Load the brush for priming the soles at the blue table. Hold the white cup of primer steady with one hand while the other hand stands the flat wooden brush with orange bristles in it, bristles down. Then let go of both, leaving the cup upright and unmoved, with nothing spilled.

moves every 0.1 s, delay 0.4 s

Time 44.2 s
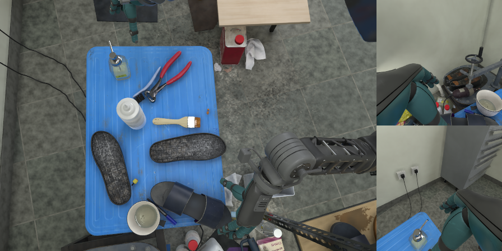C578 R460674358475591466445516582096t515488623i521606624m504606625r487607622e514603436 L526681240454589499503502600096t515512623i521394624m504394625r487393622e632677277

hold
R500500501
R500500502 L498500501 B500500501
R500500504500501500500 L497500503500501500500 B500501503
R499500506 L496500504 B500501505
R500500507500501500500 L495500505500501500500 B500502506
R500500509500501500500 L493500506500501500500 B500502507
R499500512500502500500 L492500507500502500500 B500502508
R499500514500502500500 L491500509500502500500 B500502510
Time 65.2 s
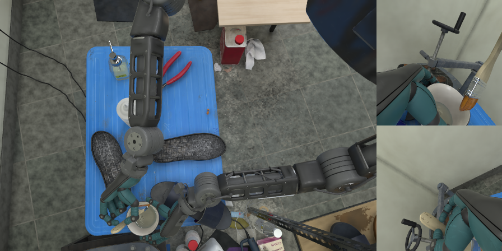C578 R464687226525523406408535484008t518530607i518562608m506544563r490542556e488646362 L474727228419558507508500600091t515511623i521402626m504407625r488409621e604689263

hold
hold
R498513498503499500500e503501493
R496525496505498500500e506500487
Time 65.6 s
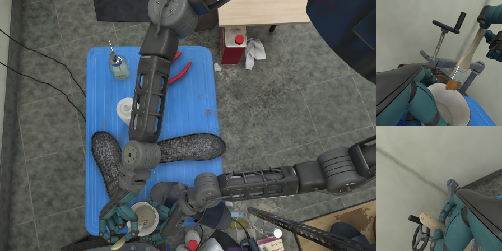C578 R464689218529519406407531478008t518530607i518562608m506544563r490542556e494656354 L474727227419558507508500600091t515511623i521403625m504407625r488411621e604689263

R497529496505499499500e507500485
R498529498504500498500e507501486
R499529499505500497500e506499486
R500527499505500497500e505494483
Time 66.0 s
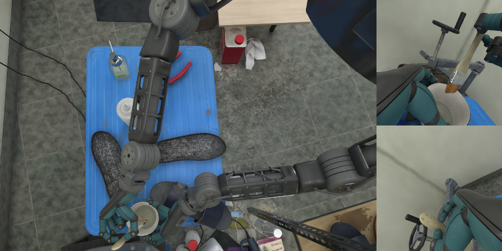C578 R463693217529521407408531478008t518530607i518562608m506544563r490542556e495656353 L474727228419558507508500600091t515511623i521402625m504407625r488411621e604689263

R499523498505500496500e506489481 Lt499489503
R500521498505500496500e507485479
R501520499505500496500e507483476
R499514499505500497500e509483478
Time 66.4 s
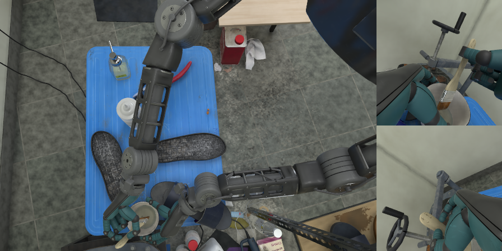C578 R463705216531526409409536479008t518530607i518562608m506544563r490542556e498656347 L474727228419558507508500600091t515511624i521402625m504407625r488411621e604689263

R497505500e505488487
Re500494495
R500501501t500509495i502488493m500501499r500501500
hold
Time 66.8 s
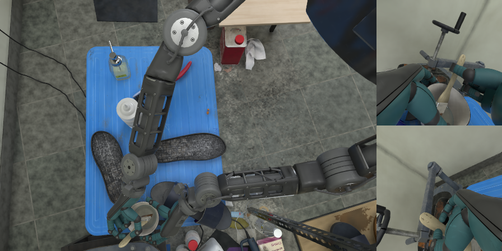C578 R463715216533530411411542482008t518530607i518562608m506544563r490542556e501651338 L474727228419558507508500600091t515511623i521402625m504407625r488411621e604689263

hold
Rt500507497i502491495
Rt500502499i501497499
Rt500499500i500501500
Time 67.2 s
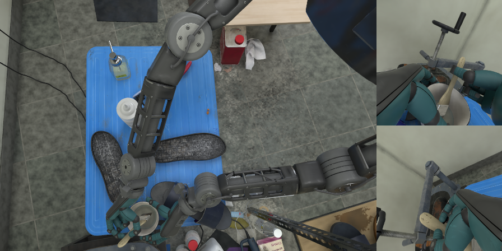C578 R462715216533532411411543483008t518530607i518562608m506545563r490543556e503648335 L474727228419558507508500600091t514511623i521402625m504407626r488411621e604689263

Rt500496501i499503500
Rt500494501i499506500
Rt499490499i498513500m500499505r500498504
Rt499491499m500499506r500497506
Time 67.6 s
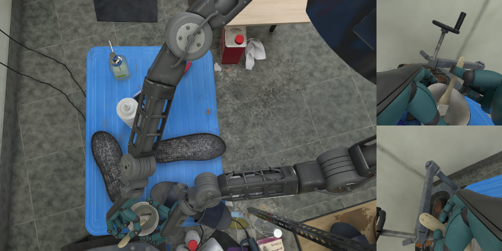C578 R462715216533532411411543483008t518530607i519562608m506545562r490543556e503648335 L474727228419558507508500600091t514511623i521402625m504407626r488411621e604689263

Rt499495499m500500506r500497507
Rm500500506r500499505
Rm500500505r500500504
Rm500499504
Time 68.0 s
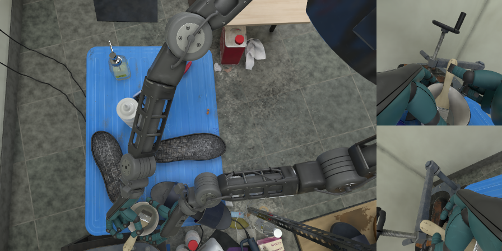C578 R462715216533532411411543483022t517521607i517572608m506544565r490542558e503648335 L474727228419558507508500600091t514511623i521402625m504407626r488411621e604689263

Lt499490502i500509501m501507499
R499500502
R497497509
R494493519 Lt500492502i500505501m500504500
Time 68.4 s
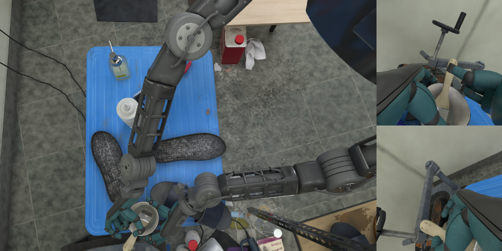C578 R462715216533532411411543483027t517518607i516576608m506544573r490540565e503648335 L474727228419558507508500600091t514511623i521402625m504407626r488411621e604689263

R492486529 Lt500497501i500501500m500501500
R492480533 L501499501i500502500m500502500r500503500
R494475533 L507495500t500499500i500501500m500501500r500501500
R497476530 L514490498t501500500i500499500m500499500r500498500
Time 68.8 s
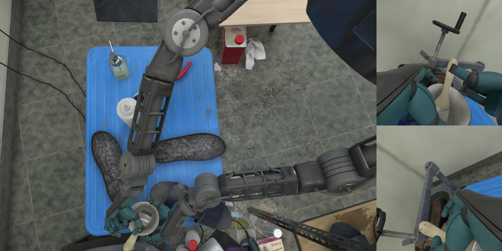C578 R461714218533532411411543483026t517518606i516576608m506543574r490540566e501648337 L474727227419558507508500600090t514511623i521404625m504408625r488411621e604689263

R499478525e486484531 L521483497t501503498i500496500m500497500r500495500
R500482520 L526479497t501501499i500498500
R500489511 L529477497t500509495i500484494m500479495r500476496e530505480
R500496504 L529475497t500510496i500491498m500486499r500482499e530501475
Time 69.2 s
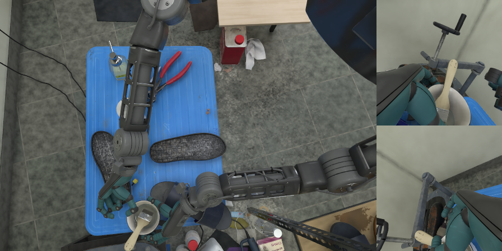C578 R458705232532532411411543483026t517518606i516576608m506543574r490540566e490648356 L476725228419558507508500600091t513511623i521403625m504408625r488413621e605690263

L527475497t502514492i500485493m500482494r500479493e526500481
L523476498500500500500t499507496e521501488
L518478499t500500499
L514482499i500498498
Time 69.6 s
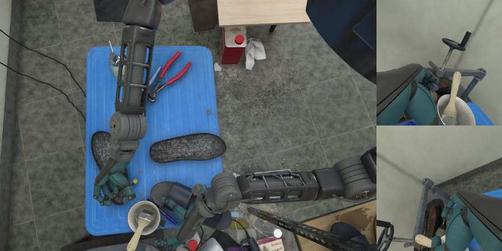C578 R458699239533532411411543483026t517518606i516576608m506543574r490540566e486643367 L487716227419558506508500600096t514517620i521392622m504394623r488395620e617694258

L508489499
L503496499
hold
hold
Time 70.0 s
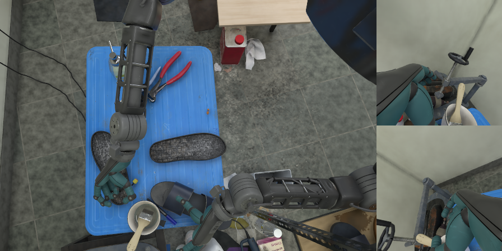C578 R458699238533532411411543483026t517518606i516576608m506543574r490540566e486642367 L496707226419558506507500600096t514526615i521383617m504382619r488382615e627694252

hold
hold
hold
hold
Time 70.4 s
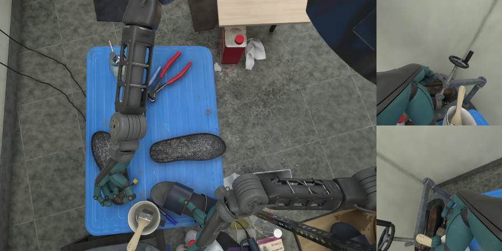C578 R458699239533532411411543483026t517518606i516576608m506543574r490540566e486642367 L498704226419558506508500600096t515524616i521382617m504382618r488381614e628694251

hold
hold
hold
hold
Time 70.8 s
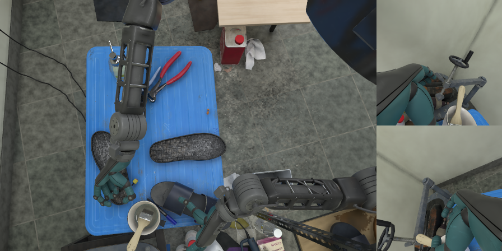C578 R458699239533532411411543483026t517518606i516576608m506543574r490540566e486642367 L498704226419558506508500600096t515524616i521382617m504382618r488381614e628694251

hold
hold
hold
hold
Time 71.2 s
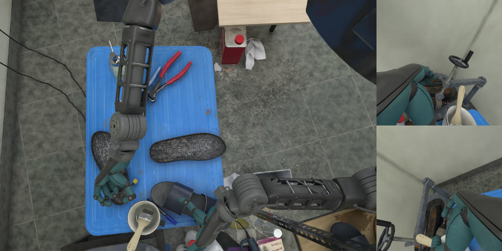C578 R458699239533532411411543483026t517518606i516576608m506543574r490540566e486642367 L498704226419558506508500600096t515524616i521382617m504382618r488381614e628694251

hold
hold
hold
hold
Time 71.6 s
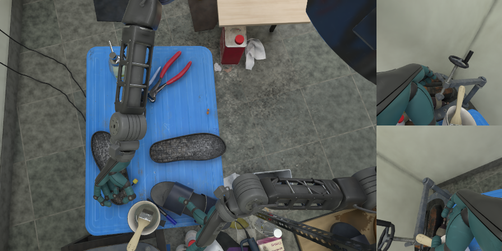C578 R458699239533532411411543483026t517518606i516576608m506543574r490540566e486642367 L498704226419558506508500600096t515524616i521382617m504382618r488381614e628694251

done
